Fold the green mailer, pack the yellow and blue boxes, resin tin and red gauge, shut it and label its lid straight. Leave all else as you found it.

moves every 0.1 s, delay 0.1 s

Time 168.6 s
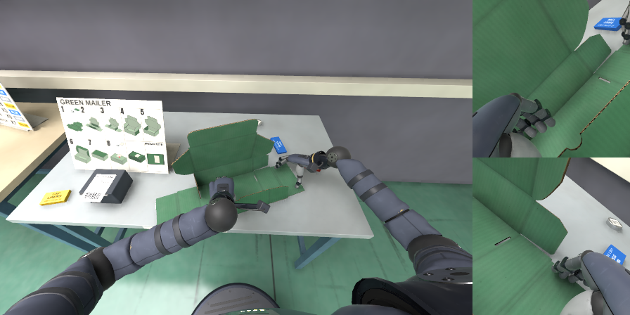C548 R553651362476597490443494582096t517487622i521606624m504606625r487607621l472603603e609607274 L493636326499597525504525403055t516486624i521416626m504415625r487415621l472413609e419618270 E490548

L483497475512505500500t499503501e468499478
L476500479511505500500t499504501e461495474
L472503482511505500500e457491472
L470504484511505500500e456487470
L470505485510505500500e457483468
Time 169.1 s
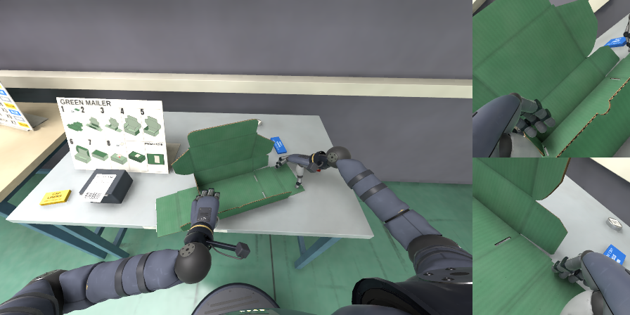C548 R553651362476597490443494582096t517487622i521606624m504606625r487607621l472603603e609607274 L479635314502588547496547412059t515490625i521416626m504415625r487415621l472413609e398614256 E490548

L470506486511505499500e459479467
L470507488512505499500
L476507492510504499500
L483506495507502499500
Rm499492502 L492504499504501500500
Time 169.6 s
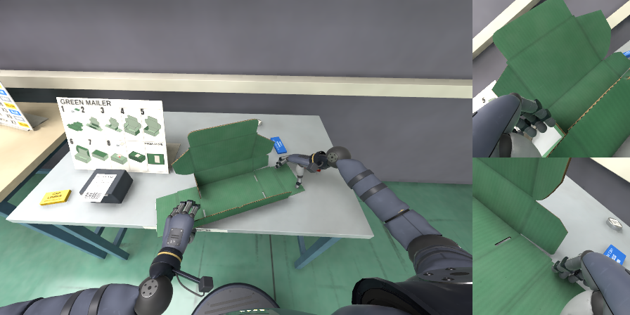C548 R553651362476597490443494582096t517487622i521606624m504606625r487607621l472603603e609607274 L465638308508577563490564423060t515490625i521416626m504415625r487415621l472413609e381604241 E490548

L498502501
Rm499492501
hold
hold
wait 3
Rm500492502
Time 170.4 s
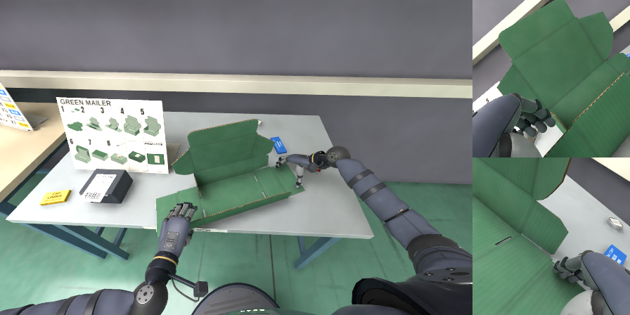C548 R553651361477597490443495582096t517487622i521606624m504606625r487607621l472603603e609607275 L465638308508577564490564424060t515490625i521416626m504415625r487415621l472413609e380604240 E490548

Rt495505501
hold
hold
Rm499493503
hold
hold
Rm500493502
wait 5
Rm500494501
Rt496505500
hold
hold
hold
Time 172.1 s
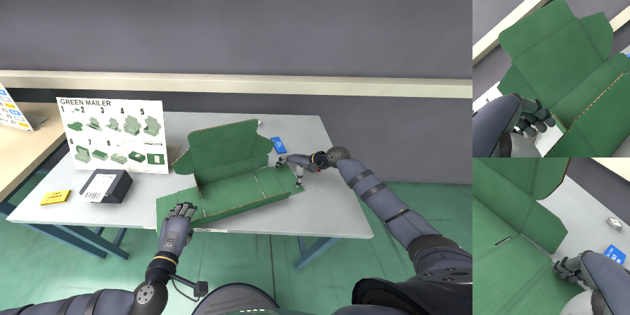C548 R553651361477597490443495582096t517488622i521606624m504607625r487607621l472603603e609607275 L465638308508577564490564424060t515490625i521416626m504415625r487415621l472413609e380604240 E490548

Rm499493502
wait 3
L494502512500504500500
L488503521500507500500
L488502524499509500500
L493501523499509500500
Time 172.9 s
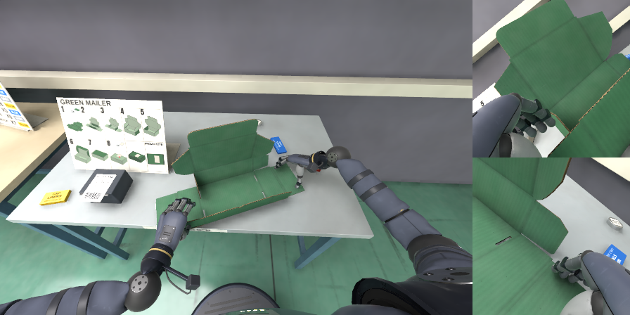C548 R553651361477597490443495582096t517488622i521606624m504607625r487607621l472603603e609607275 L461638315514577562482564425060t516491625i521416626m504415625r487415621l472413609e376598241 E490548

L497501523500510500500t499500500e492484509
L501501523500511500500
L505501523500512500500t498499500
L509501522500512500500
Rm499492503 L512501520500511500500
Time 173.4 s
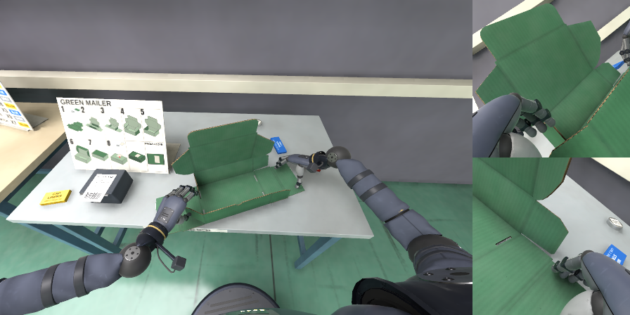C548 R553651361477597490443495582096t517488622i521606624m504607625r487607621l472603603e609607275 L463638325526577559468564430061t515492625i521416626m504415625r487415621l472413609e374592247 E490548

L514501517499511500500
L517501515497512501500
L520502514495512503500t499498500
Rm500492502 L522502513492510505500t500498499
L523502510491509506500t500497499e509478542
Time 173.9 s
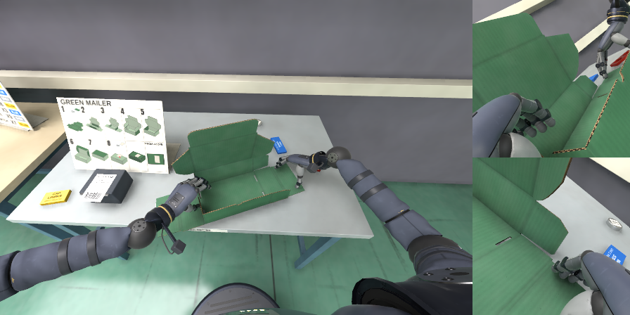C548 R553651361477597491443494582096t517488622i521606624m504607626r487607621l472603603e609607274 L473639331534582547452558434061t514492624i521416626m504415625r487415621l472413609e377588259 E490548

Rm500492501 L523503507491508507500
L522504504490507507500
L520504502490506508500
L518503500492505508500t501499501
L511502500495503505500
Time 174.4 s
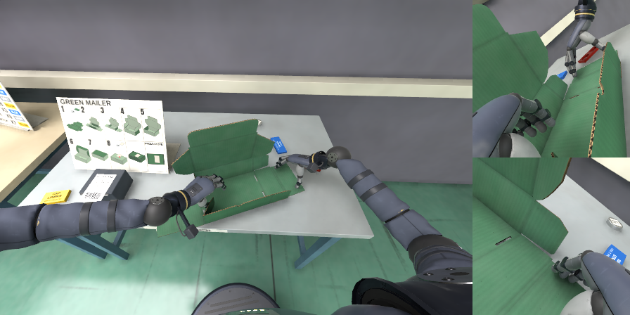C548 R553651361477597490443495582096t517488622i521606624m504607625r487607621l472603603e609607274 L484640331526592528436538434059t514490624i521416626m504415625r487415621l472413609e384575280 E490548

L504502501t502500501
hold
Rm499492502 Lt502500500
hold
hold
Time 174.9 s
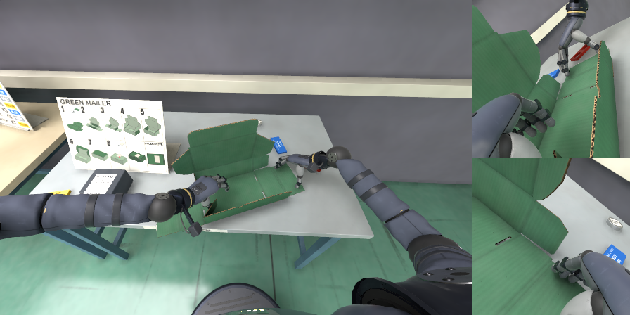C548 R553651361477597490443495582096t517488622i521606624m504607625r487607621l472603603e609607274 L484640331526593527435537434059t515490624i521416626m504415625r487415621l472413609e385573282 E490548

Lt501501500
Rt495505501
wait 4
Lt501501500
hold
hold
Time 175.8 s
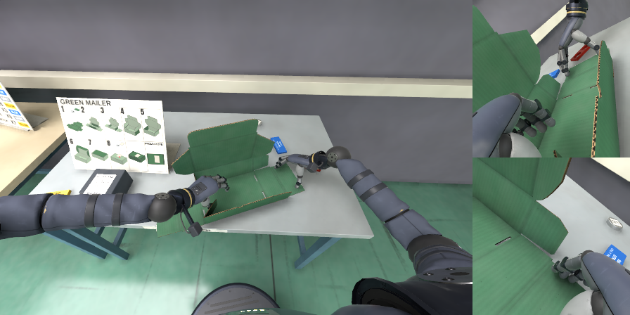C548 R553651361477597490443495582096t517488622i521606624m504606625r487607621l472603603e609607274 L484640331526593527435537434060t515491624i521416626m504415625r487415621l472413609e385573282 E490548

hold
hold
hold
hold
Lt501500500
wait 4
Rm499493503
hold
hold
hold
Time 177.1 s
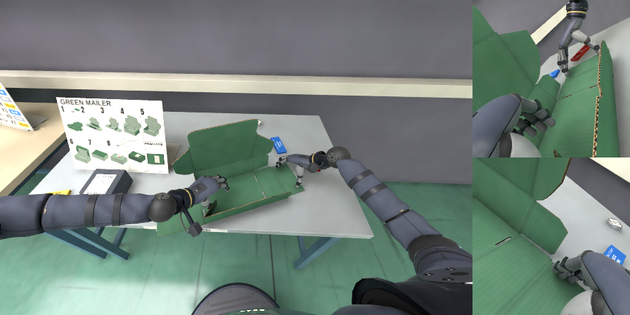C548 R553651361476597491443494582096t517488622i521606624m504606626r487607621l472603603e609607274 L484640331526593527435537434060t515491624i521416626m504415625r487415621l472413609e385573282 E490548

hold
Rm500493501
hold
hold
hold
hold
Lt500499500
hold
hold
hold
hold
hold
Rm499493502
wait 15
Rm500494501
hold
hold
hold
hold
hold
hold
Rm499493502 Lt500500501
hold
hold
hold
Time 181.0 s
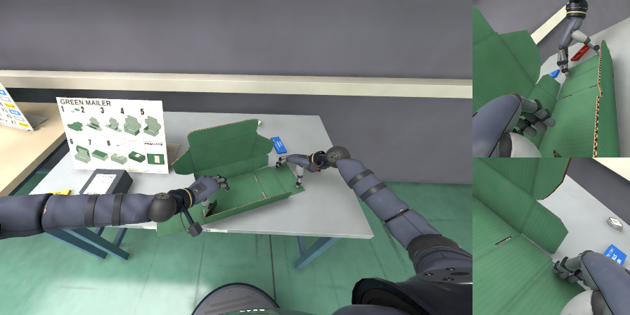C548 R553651361477597490443495582096t517488622i521606624m504606625r487607621l472603603e609607275 L484640331526593527435537434060t515491625i521416626m504415625r487415621l472413609e385573282 E490548

Rm499493503 Lt500500499
hold
Lt501500499
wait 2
Lt501499500
hold
Rm500494501
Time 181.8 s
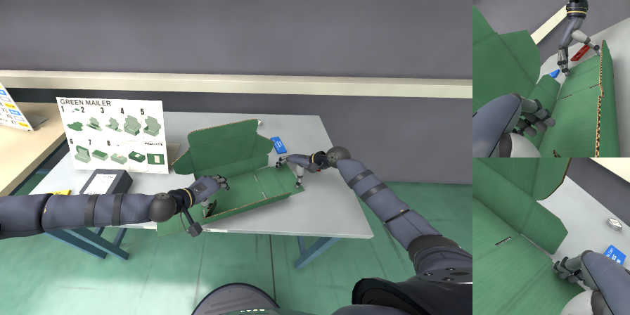C548 R553651361477597490443495582096t517488622i521606624m504606625r487607621l472603603e609607274 L484640331526593527435537434060t515491624i521416626m504415625r487415621l472413609e385573282 E490548

hold
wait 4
L489498504503498497500
Rm499494502 L477495505506496494500t501499501
L471495502507495493500
L472495498507494493500e480517458
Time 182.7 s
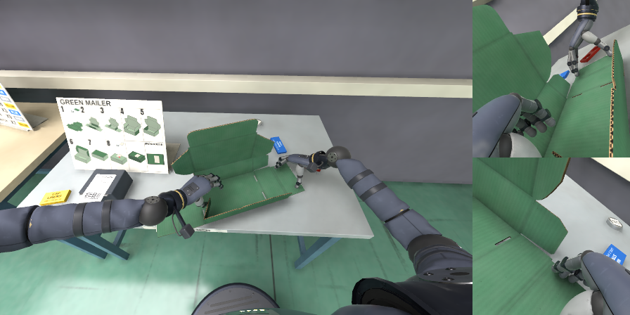C548 R553651361477597490443495582096t516488622i521606624m504606625r487607621l472603603e609607275 L476638332531589535441546434060t515491625i521416626m504415625r487415621l472413609e378578270 E490548

L473494495508492494500e483515457
L476494493507492495500t500500499
L485498496504495497500
hold
hold
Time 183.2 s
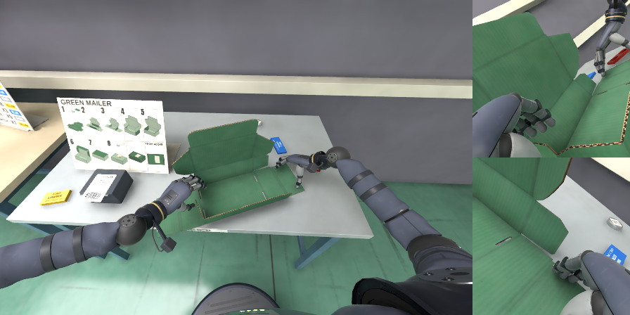C548 R553651361477597490443495582096t516488622i521606624m504607625r487607621l472603603e609607275 L466636329533582547452557433059t516490624i521416626m504415625r487415621l472413609e372584255 E490548

L502501503
hold
hold
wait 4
R500509497t498509503i500496501m500493500r500494500l500496502 L495502496503501500500
R498500496498500500500m500494500 L488504488507501500500
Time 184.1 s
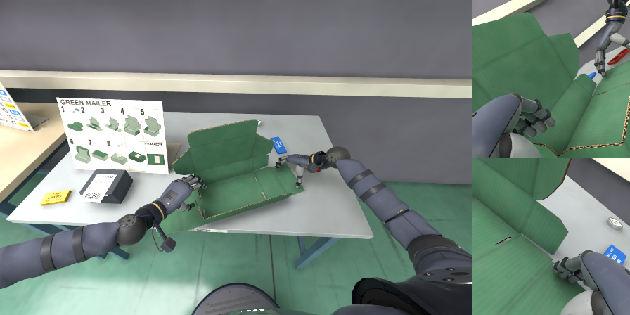C548 R553651361477597490443495582096t516488622i521606624m504607625r487607621l472603603e609607274 L466635329533582547452557434060t516490624i521416626m504415625r487415621l472413609e372584253 E490548

R489495494498503500500t499508502i500494501m500494500r500495500l500496502 L482505482511500501500
R481491491499506501500i500495500m500494500r500496500 L479504478513500501500
R475490489499508501500t500507501i500496501m500498500 L476505476513501501500e494501461
R471494488499511500500t500499500i500499500m500497500 L476506475513501502500
R467498487499511500500 L476506476514501502500
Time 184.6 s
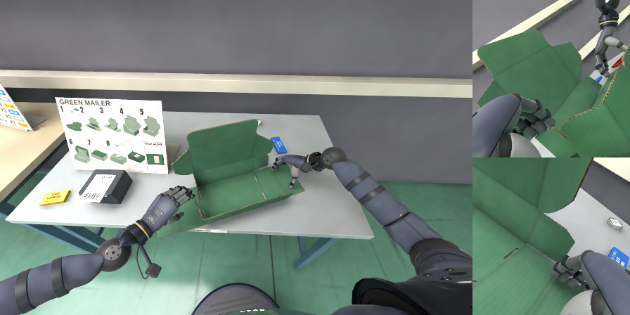C548 R544647356475596490451497587084t515499625i521597626m504599625r488599621l473596606e607609272 L455637318532571563450569448060t516490624i521416626m504415625r487415621l472413609e368586232 E490548

R463499486499509500500 L474507474516502502500
R460500484500506500500 L472508470517502501500
R458501485500504500500 L472508469517502501500
R458501485500503500500 L473508472517502501500
R458501486500502499500 L477512478514501498500
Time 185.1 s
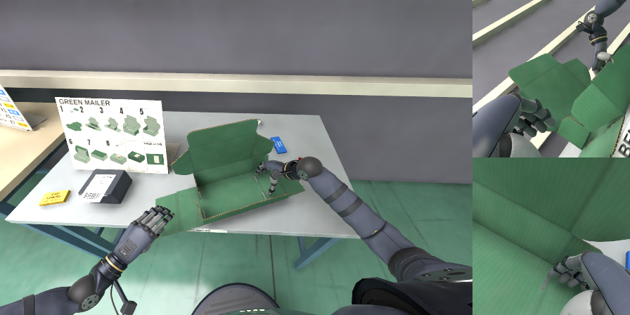C548 R523647349474596492464498593086t515496625i521597626m504598625r488598621l473596606e595619271 L440640303533550580447580472060t516490624i521416626m504415625r487415621l472413609e365580223 E490548

R458501486500502500500 L483518485511500493500
R459502486500502500500 L490523493509500489500
R461504486500502500500 L496526500507499486500
R471509490 L502525510505499488500
R483513494 L507521519503500492500
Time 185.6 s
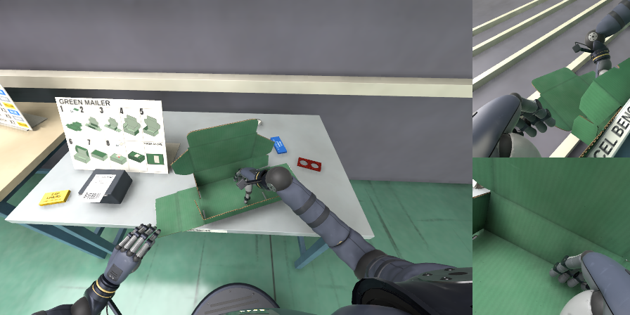C548 R501648341474596494467497595086t515496625i521597626m504598625r488598621l473596606e580626271 L434650298540528587462592487060t516490624i521416626m504415625r487415621l472413609e373595227 E490548

R493512497 L509513522501500496500
R499511498 L508507520
R500514498 L505504513
R500517498
Rt500501500m500501501r500500501
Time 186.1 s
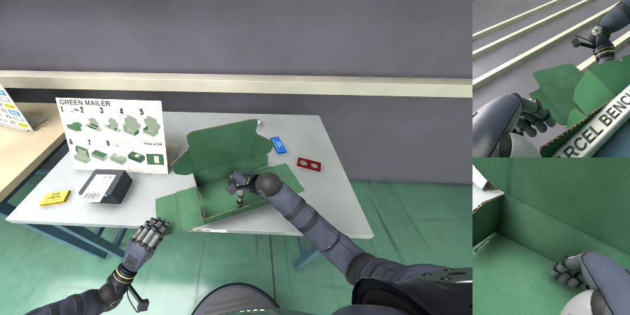C548 R498650341474596495468496595087t515495624i521597626m504596625r488598621l473596606e578627271 L437655307541524588467594489060t516490624i521416626m504415625r487415621l472413609e377602232 E490548

hold
Rm500502501
Rm500502501
hold
Rt499502500m500503501r499501501
L499501501
L498501501
Rt499502500m500503501
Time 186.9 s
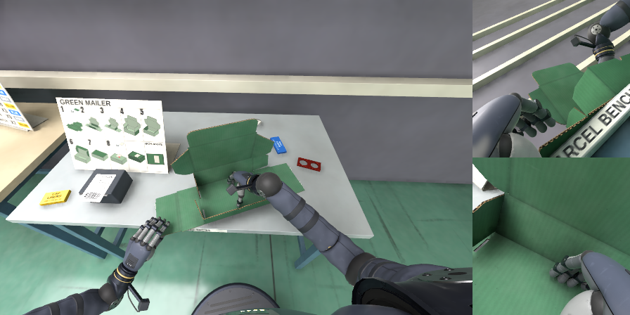C548 R498650342474596496468495595087t515495624i521597626m504597625r488598622l473596606e578627271 L437655307541525588467594489060t516490624i521416626m504415625r487415621l472413609e377601232 E490548

hold
Rr499501500
Rt499503501
Lt499494501i500504500m500505500r500505500l500505500
Rm500504501
Lt500495500i500505500m500505500r500505500l500504500
Rr499500499 Lt500496500i500505500m500505500r500505500l500504500
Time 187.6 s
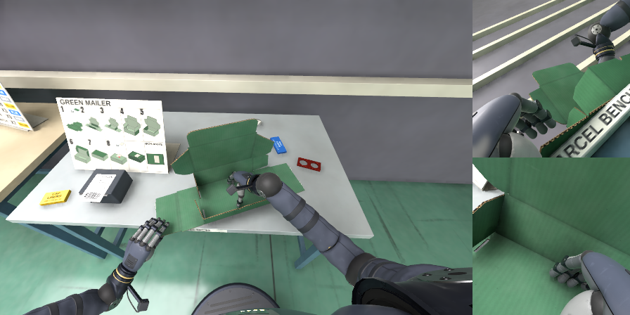C548 R498650341474596496468495595086t515496624i521597626m504597625r488598622l473596606e578627271 L437655307541525588467594489051t515485625i521419626m504420625r487419621l472418609e377601232 E490548

Rm500504500 Lt500496500i500505500m500505500r500505500l500504500
Lt500496500i500506500m500505500r500505500l500504500
Rt499503501 Lt500496500i500506500m500505500r500505500l500504500
Rr500500501 Lt500500499i500506500m500505500r500505500l500504500
Rm501504501 Li500506500m500505500r500505500l500504500
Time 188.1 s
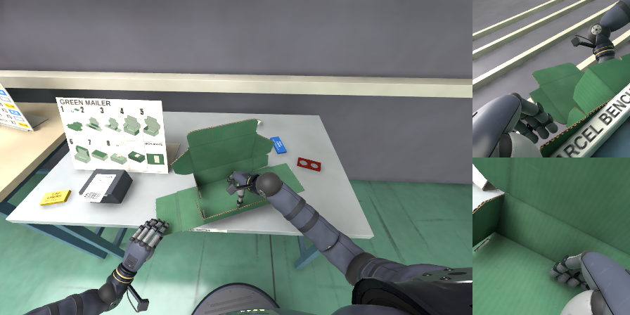C548 R498650341474596495468496595086t515496625i521597626m504597625r487598621l473596606e578627271 L437655307541525588467594489039t515482625i521428626m504428625r487427621l472424609e377601232 E490548

Lt500501500i500506500m500505500r500505500l500504500
Rt499503500m500504501r500500501 Li500506500m500505500r500505500l500505500
Li500506500m500505500r500505500l500505500
Li500506500m500505500r500505500l500505500
Rr501500500 Li500506500m500505500r500505500l500505500
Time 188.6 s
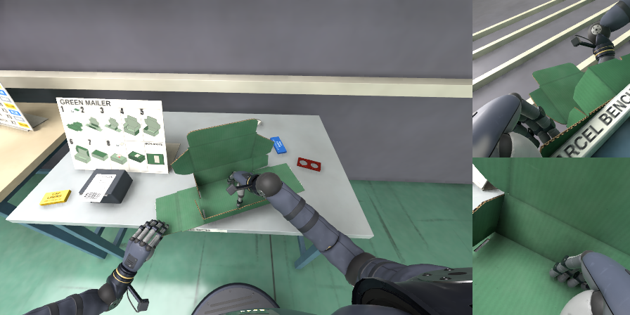C548 R498650341474596496468496595087t515496624i521597626m505598626r487598622l473596606e578627271 L437655307541524588467594489031t515483625i521438626m504436626r487435621l472431609e377601232 E490548

Li500506500m500505500r500505500l500505500
Li500507500m500506500r500505500l500506500
Rm499502500 Li500502500m500506500r500505500l500506500
Rt499504501 Li500501499m500506500r500505500l500506500
Lm500506500r500505500l500506500
